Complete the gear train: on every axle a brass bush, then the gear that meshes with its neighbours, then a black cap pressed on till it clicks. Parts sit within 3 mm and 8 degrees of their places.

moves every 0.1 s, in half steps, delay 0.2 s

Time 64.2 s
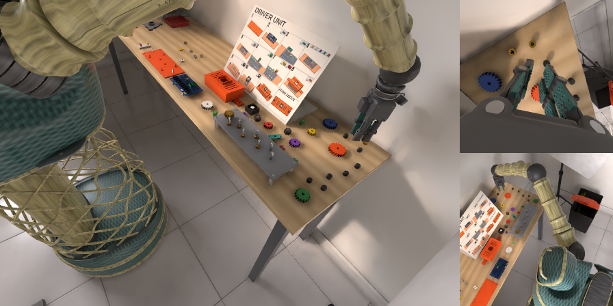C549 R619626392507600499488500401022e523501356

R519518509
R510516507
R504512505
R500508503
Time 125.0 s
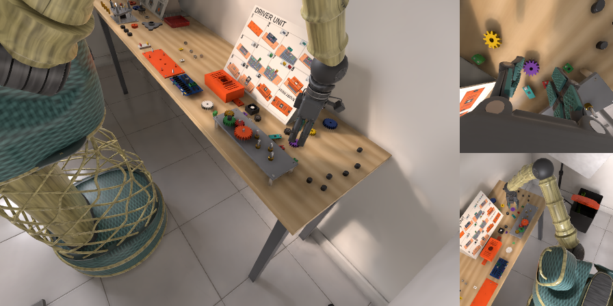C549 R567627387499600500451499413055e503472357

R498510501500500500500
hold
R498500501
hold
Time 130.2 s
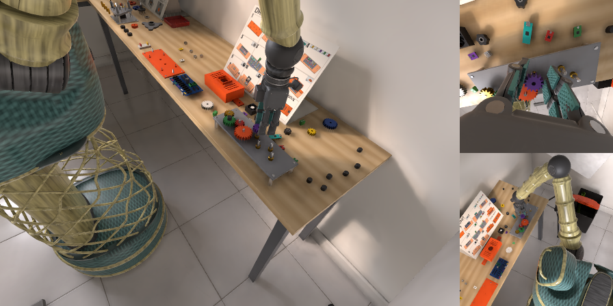C549 R535616384500600500511500401037e485456343

R498502501
R498504501
R498508501
R498512501
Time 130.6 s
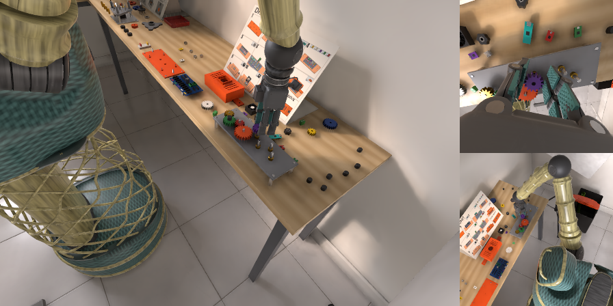C549 R534616384500600500511500401037e485456343

R500514500
R500516500
R498514501
R498512501
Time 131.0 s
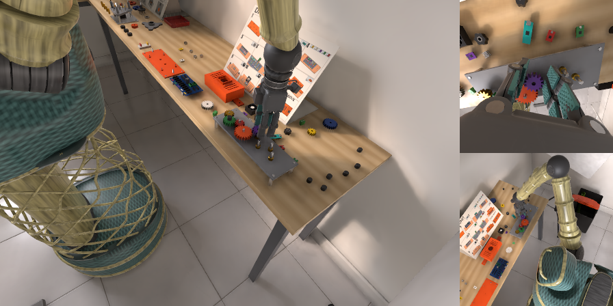C549 R534618384500600500511500401037e487458345

R498510501
R500508500
hold
hold
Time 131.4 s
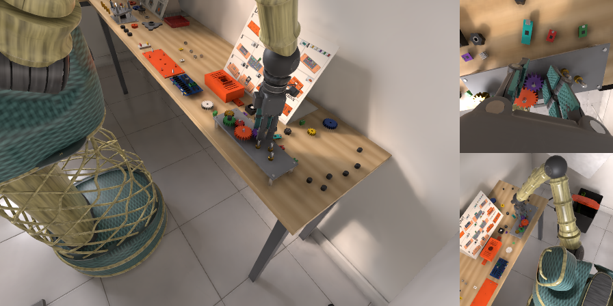C549 R534621384500600500511500401037e489459346

hold
hold
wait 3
R500502500500500500510
R500502500500500500507
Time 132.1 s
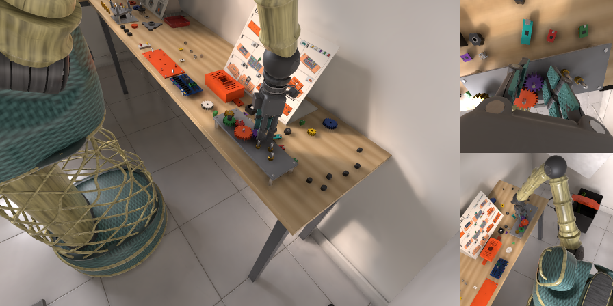C549 R534622384500600500511500401037e489459347

hold
R498498501
hold
hold
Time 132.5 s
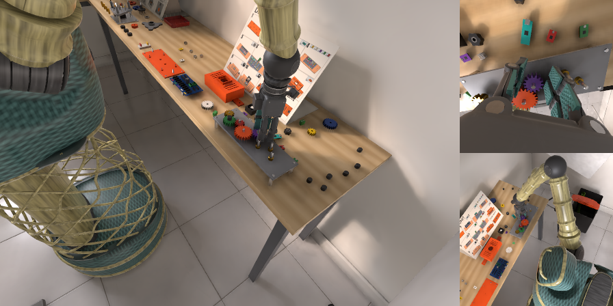C549 R534622384500600500511500401044e489459347

hold
R500480500
R504462502500502500503
R528460512500514500500e489494485
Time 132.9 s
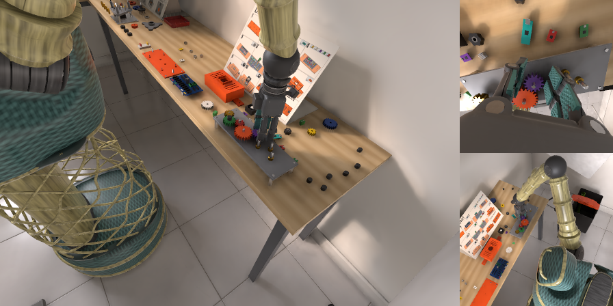C549 R534622384500600500511500401044e489459347

R559472524500526500504
R582492532498532501500
R592508535500534500503
R591514538500534500500e549540541
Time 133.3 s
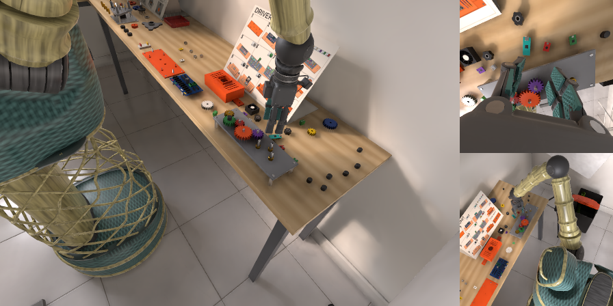C549 R543614388500600500498500400051e487458345

R591514538500536500503e549542541
R592516535502536499500
R593518536500536497503
R590516536500534497500
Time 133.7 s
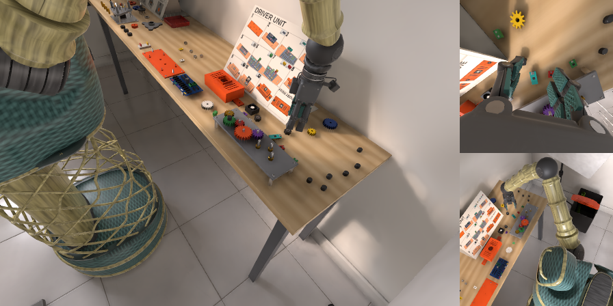C549 R563617395499600500471499404058e497466354

R591516538500534497504
R592518535500536497500e543556546
R592520535500536497503
R590522536502536499500
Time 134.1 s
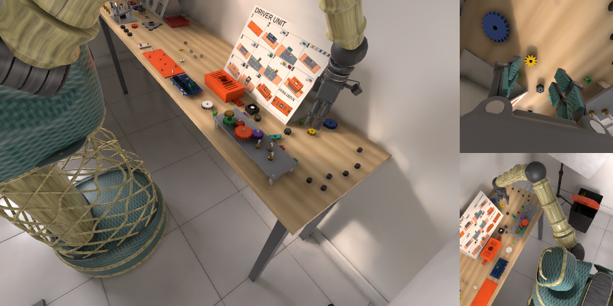C549 R584621403499600500447499415065e507476366

R586524537502534499500
R571526530500528497500
R552528524500522497500
R528524514500512497500
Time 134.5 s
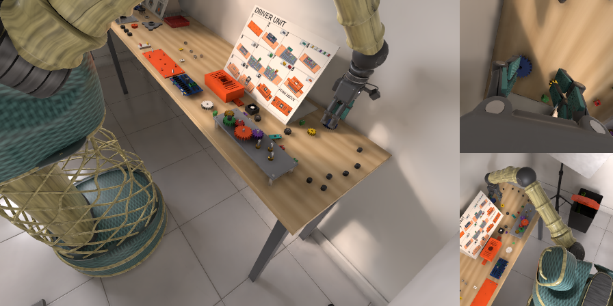C549 R603626411499600500427499432068e516491376

R512518506500504497503
R504512502
R501508502
R498504501
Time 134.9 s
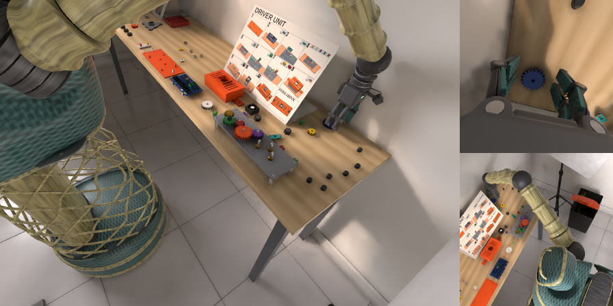C549 R609631413500600500421500438071e520499381

hold
hold
hold
R500500500
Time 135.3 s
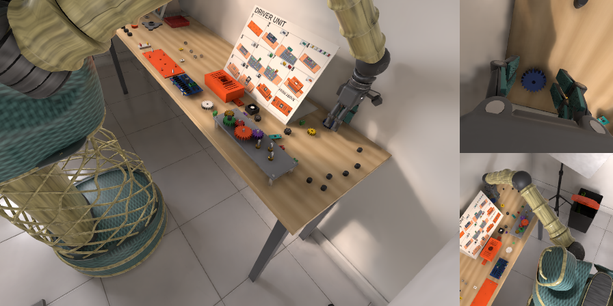C549 R609632413500600500422500438071e520500382

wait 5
R496506501
R494514502
R497516502
R498512501
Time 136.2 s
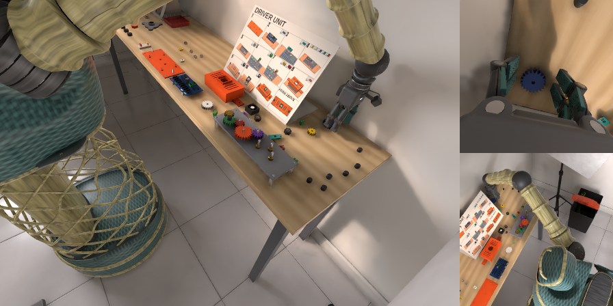C549 R608633413500600500422500438071e520500382

R500506500
hold
hold
R497500500500500500460
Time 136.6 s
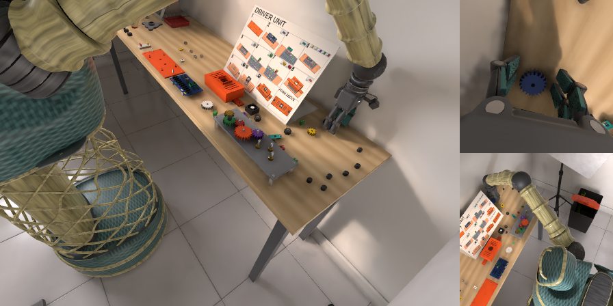C549 R608636413500600500422500438071e521502382

R497500500500500500460
R500498500500500500460
R500498500500500500460
R498500501500500500490
R498498501500500500490
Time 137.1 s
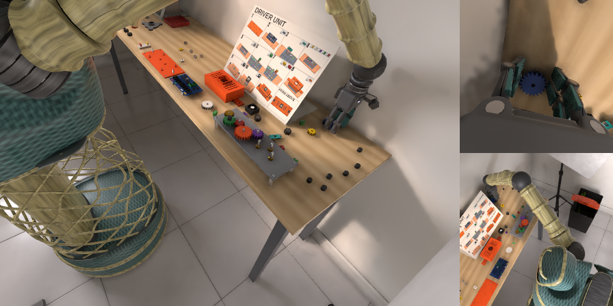C549 R608636413500600500422500438053e521502382

R498498501500500500490
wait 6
R498496501
hold
hold
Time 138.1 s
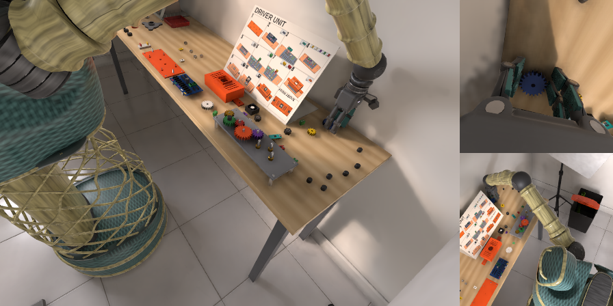C549 R608636413500600500422500438053e521502382

hold
R495484496
R486468491
R459458478500496500500e476446473
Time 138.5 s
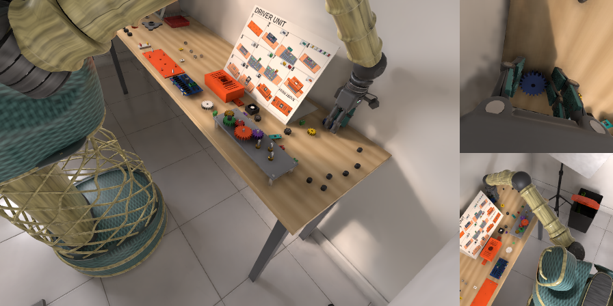C549 R608635413500600500422500438053e521502382

R434456464500494500500e465428461
R420462454500494500500e459424460
R416468452498492501500e458430459
R415472451498492501500
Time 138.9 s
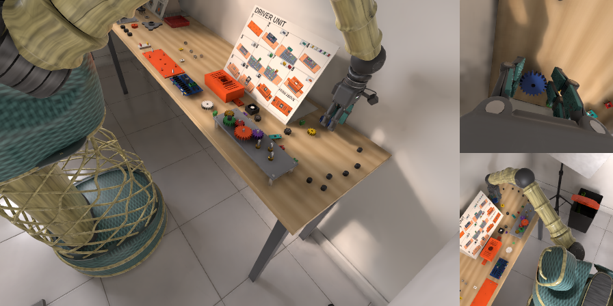C549 R600628409501600501423501436053e516491377

R414472449498492501500
R414472449500494503500
R415472451500494503500
R415472451498492501500e451446459
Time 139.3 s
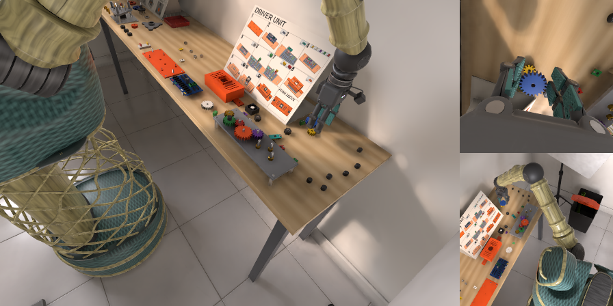C549 R582622398501600501427501432053e506475368

R414472449498492501500e449448460
R415472451498494501500e447452461
R415474451498494501500
R415476451498492501500
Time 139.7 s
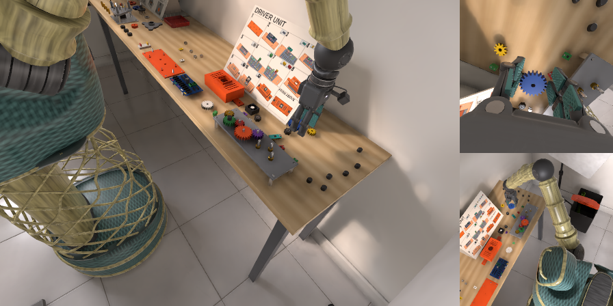C549 R564616387501600501431501428053e495463359

R415476451500492503500
R418482451500494503500
R426492455498494501500
R450508472498496501500
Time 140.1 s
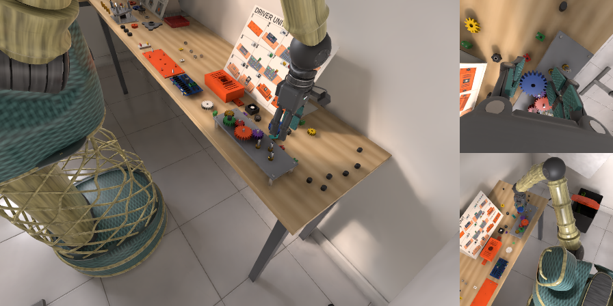C549 R545611376501600501435501424053e482453351

R477520489e508506497
R495522496e516510501
R499514498e511508502
hold
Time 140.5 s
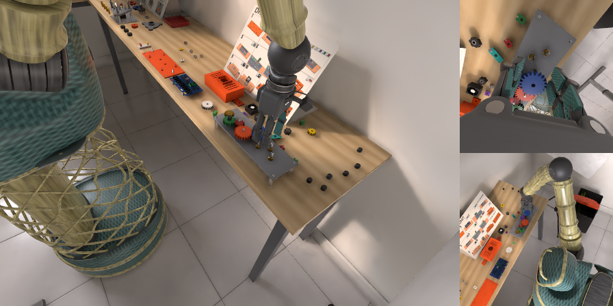C549 R534612370501600500437501422053e477450348

R498498501
hold
hold
R500500500
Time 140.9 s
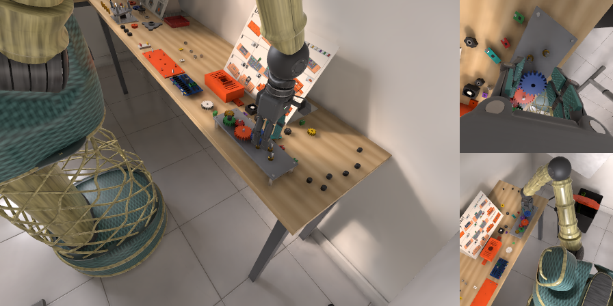C549 R534614370500600500437500422053e479451348

hold
hold
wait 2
R501504502
R501508502
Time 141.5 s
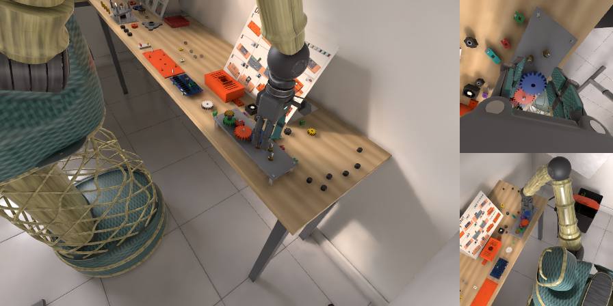C549 R534614369500600500437500422053e479451348

R501510502
R501508502
hold
R498500501
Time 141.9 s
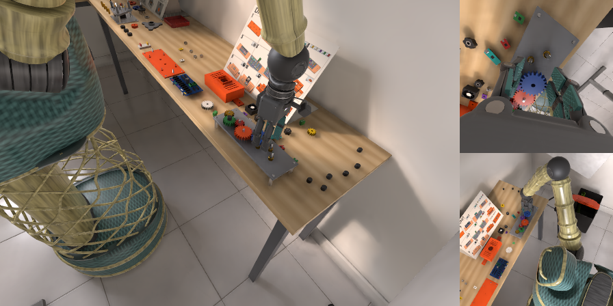C549 R534616370500600500437500422053e481452349

hold
hold
R500504500
R500508500
R498512501
